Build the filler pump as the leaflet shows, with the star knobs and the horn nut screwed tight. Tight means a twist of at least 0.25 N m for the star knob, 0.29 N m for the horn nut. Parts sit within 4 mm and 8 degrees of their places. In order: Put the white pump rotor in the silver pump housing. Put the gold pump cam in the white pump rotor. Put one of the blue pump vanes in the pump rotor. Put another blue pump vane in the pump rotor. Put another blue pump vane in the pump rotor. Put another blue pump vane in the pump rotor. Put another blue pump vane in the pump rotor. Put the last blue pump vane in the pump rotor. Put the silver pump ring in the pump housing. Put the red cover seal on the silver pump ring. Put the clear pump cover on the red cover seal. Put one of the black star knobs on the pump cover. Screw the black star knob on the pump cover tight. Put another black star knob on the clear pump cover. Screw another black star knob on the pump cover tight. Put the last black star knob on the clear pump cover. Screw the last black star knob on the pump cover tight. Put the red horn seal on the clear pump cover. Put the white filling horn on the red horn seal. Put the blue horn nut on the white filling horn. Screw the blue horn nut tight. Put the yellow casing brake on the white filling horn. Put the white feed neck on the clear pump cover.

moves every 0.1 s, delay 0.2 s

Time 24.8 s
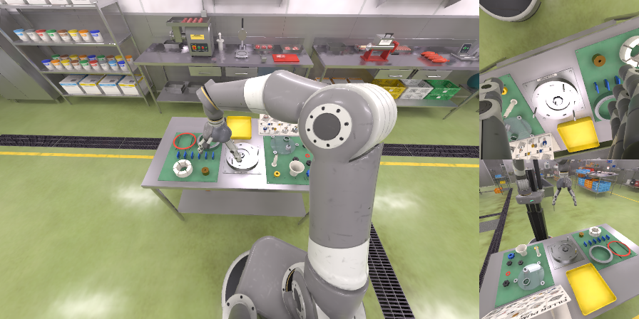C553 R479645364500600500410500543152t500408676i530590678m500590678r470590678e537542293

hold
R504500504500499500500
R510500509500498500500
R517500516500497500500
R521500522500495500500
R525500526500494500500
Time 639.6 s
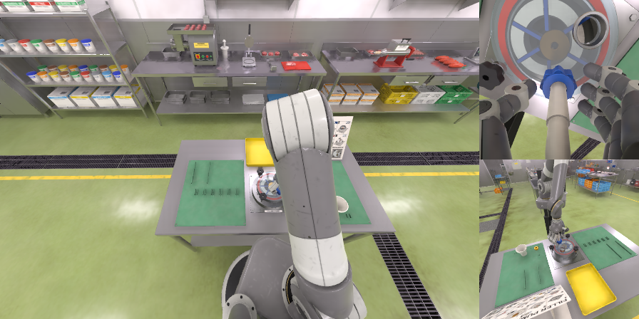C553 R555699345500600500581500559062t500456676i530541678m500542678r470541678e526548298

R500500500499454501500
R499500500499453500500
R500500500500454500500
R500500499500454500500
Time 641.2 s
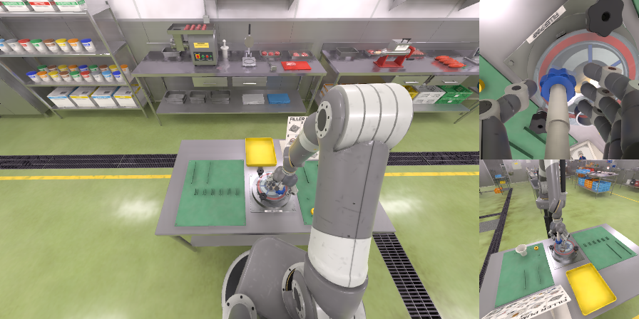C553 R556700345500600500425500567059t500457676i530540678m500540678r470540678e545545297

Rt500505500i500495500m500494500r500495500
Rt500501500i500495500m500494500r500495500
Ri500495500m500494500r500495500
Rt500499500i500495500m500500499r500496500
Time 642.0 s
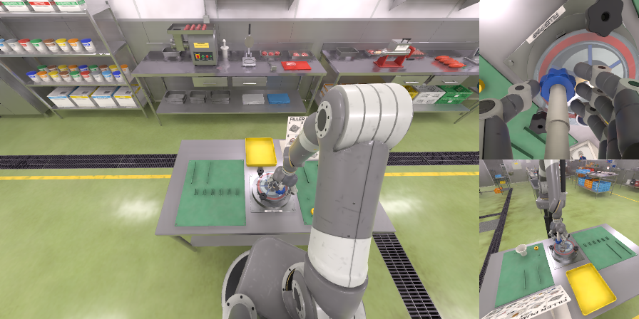C553 R556700345500600500425500567050t500460676i530527678m500534678r470528678e545545297

Ri500495500r500496500
Ri500495500r500496500
Ri500495500r500496500
Ri500495500r500496500
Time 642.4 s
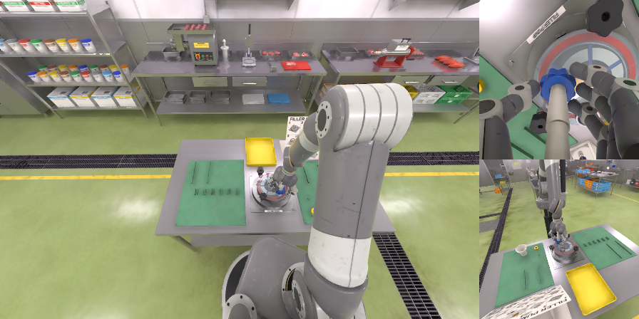C553 R556700345500600500425500567050t500460676i530521678m500534678r470523678e545545297

Ri500495500r500496500
Ri500495500r500496500
R501500500500501500500i500499500r500496500
R501500500500507500500t500505499i500498499m500498500r500499500
R501500499500516500500t500511498i500496498m500496500r500497499
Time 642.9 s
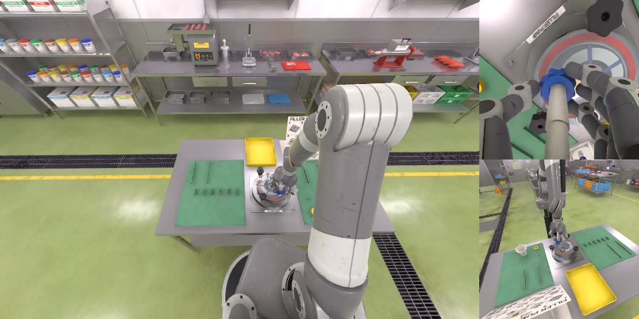C553 R556700345500600500426500567050t500460676i530516679m500534678r470519678e545545297

R500500499500526500500t500515496i500493497m500493499r500494497
R500500500500534500500r500492497
R500500500500537500500t500514497i500493498m500492499r500491497
R500500500500537500500m500492498
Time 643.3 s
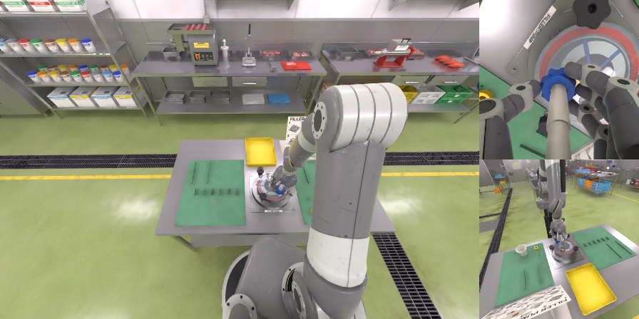C553 R555700345500600500448500586047t500463676i530515678m500534678r470520678e542545297

R500500500500532500500i500495499m500491498r500490497
R501500500500524500500
R502500500500514500500i500501500m500489497
hold
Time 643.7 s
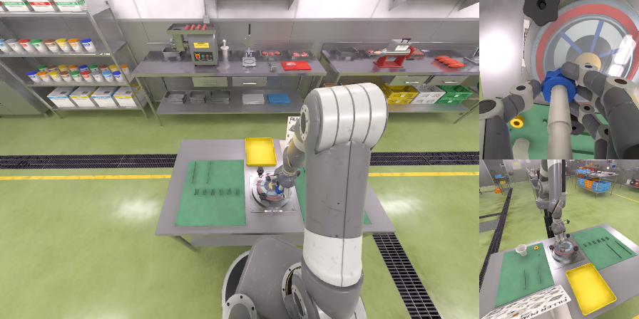C553 R555700345500600500495500600049t500463676i530510677m500536678r470521678e537546298

Ri500503501m500487497r500489496
hold
Rt500515496i500502501m500485497r500487496
Rt500523493i500498499m500481496r500484494
Rt500525492r500483493
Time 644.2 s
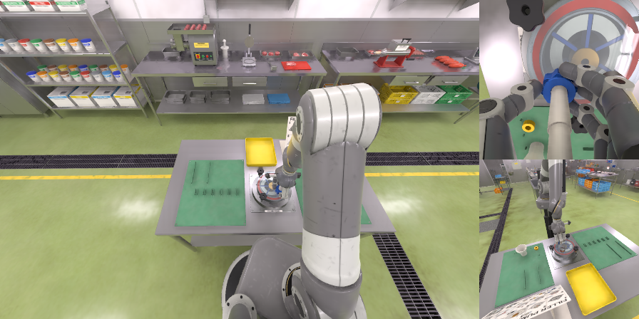C553 R555700344500600500503500600048t500465676i530508676m500536678r470520678e537546298

Ri500498499m500480495
Rr500483494
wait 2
R502499500500507500500
R502500500500513500500
R502500500499510500500
Ri500502501r500482493
R502499500500502500500
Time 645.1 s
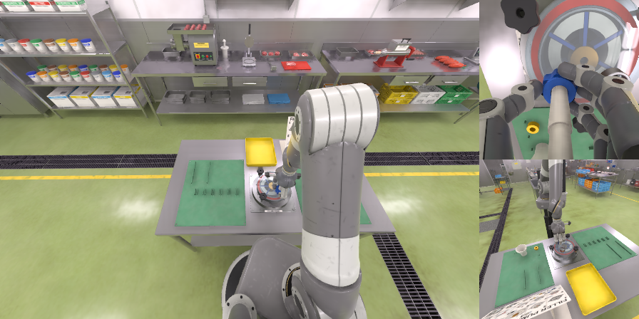C553 R555700345500600500513500599046t500465675i530506676m500535678r470520678e535546298

hold
hold
hold
hold
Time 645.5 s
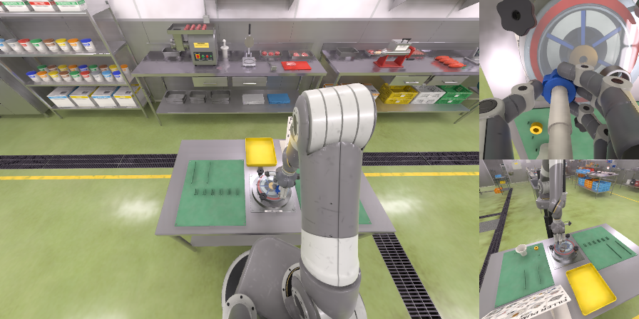C553 R555700344500600500514500599046t500465675i530506676m500535678r470520678e535546298

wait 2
Ri500504502
hold
R502500500500508500500
R503500500500514500500
R503500500500511500500
Ri500507503m500480495r500480492
hold
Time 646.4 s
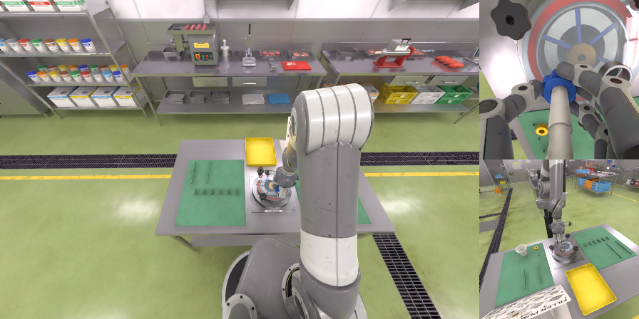C553 R555700345500600500524500597046t500466675i530504676m500535678r470521678e535546298

R503500500499503500500
hold
hold
hold
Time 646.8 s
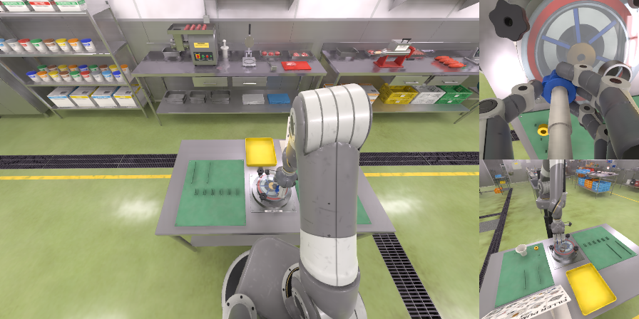C553 R555700345500600500525500597045t500466675i530504676m500535678r470521678e534547298

Ri500509503
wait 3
R503500500500502500500t500520494i500508503m500483495r500482493
R503500500500500500500t500508498i500503501m500493498r500492497
Rt500499500i500501500m500501500r500501500e496501501
Rt500498500i500502500m500502500r500502500
Rt500497500i500504500m500503500r500503500
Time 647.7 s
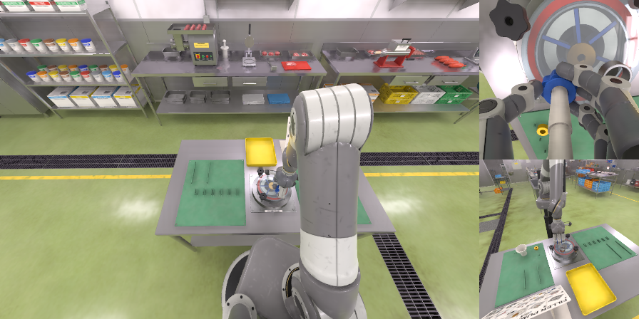C553 R555700345500600500523500597046t500465675i530505676m500535678r470521678e535546298

Rt500496500i500506501m500503500r500503500
Rt500489500i500522502m500509500r500514500
Rt500489500i500536502m500510500r500517499
Rt500494500i500539503m500505500r500518499
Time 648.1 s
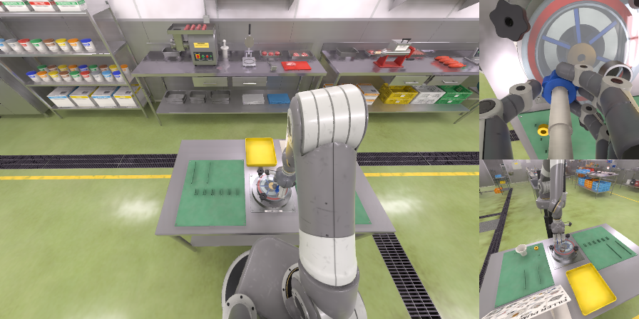C553 R554700344500600500525500597054t500461675i530505674m500539678r470525678e533547298

Rt500500501i500533500m500499500r500509499
Rt500502500i500511501m500496500r500503500
Rt500502500i500499501
hold
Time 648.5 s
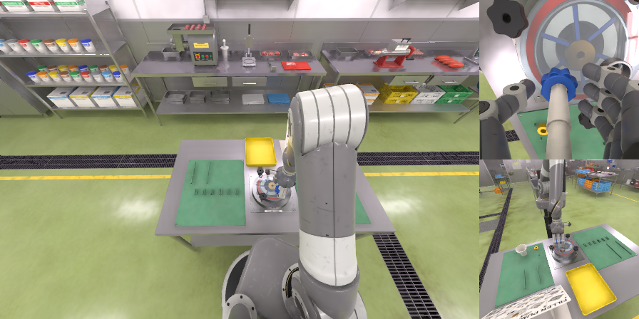C553 R555700345500600500525500597068t500454676i530543677m500545678r470543678e533547298

R500500500r500499500
hold
Ri500499500
hold
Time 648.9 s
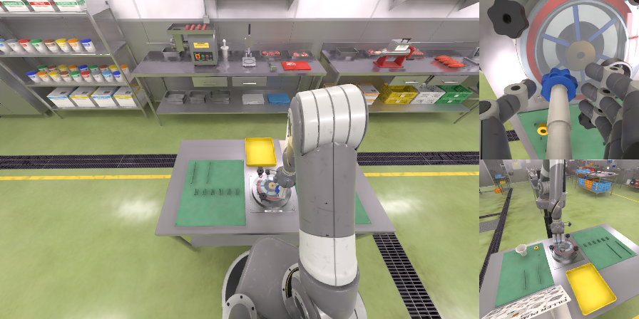C553 R555700345500600500525500597064t500455676i530543678m500542678r470542678e533547298

R501498500
R500492500t500504500i500498500m500498500r500498500
R500485499t500502500
R503480498t500504500i500498500m500498500r500498500
R506478497t500501500i500499500m500499500r500499500
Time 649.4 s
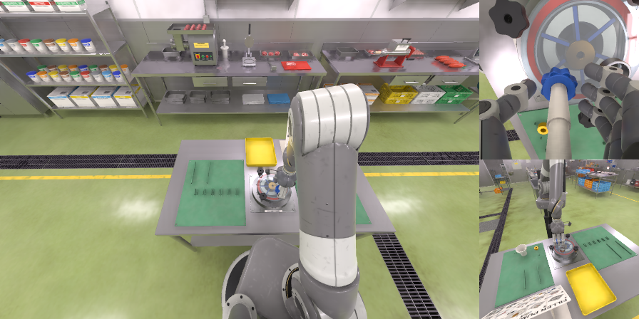C553 R555698345500600500525500597061t500457676i530542678m500542678r470542678e533545295

R515479495499499500500t500499500
R523483494t500499500
R531489492500499500500
R536495489
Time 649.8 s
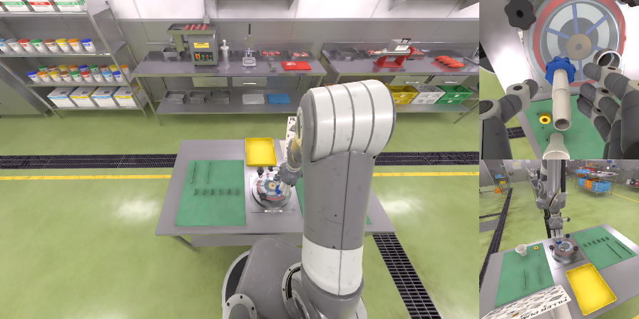C553 R560689343500600500524500597059t500458676i530541678m500541678r470541678e536540289

R536500487500498500500
R534504487500497500500
R532509485500497499500
R532514483501497499500
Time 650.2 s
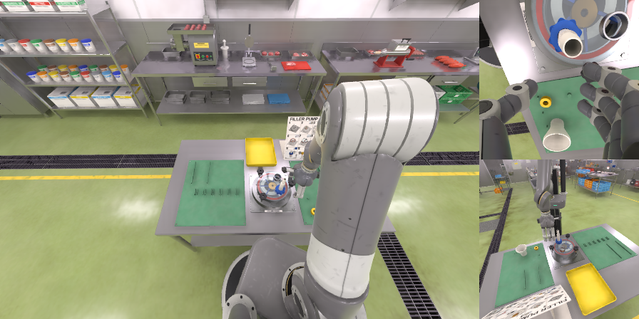C553 R575687338499600500521500598060t500457676i530541678m500541678r470541678e544539288

R531516482501497500500
R531517482501497500500
R530518483501497499500
R529520483501497499500
